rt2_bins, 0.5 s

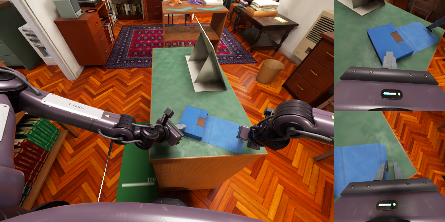R 432 -323 28, 45 -20 -87, -32 -95 6, 22. L 450 -46 44, 57 -60 -56, -73 -69 0, 0. Base. Camera 128 -10 548, 63 6 -77, 9 -100 -1

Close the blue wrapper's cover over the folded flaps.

0 132 128 129 142 138 135 204 128 128 128 128 128 128 252 128 128 128
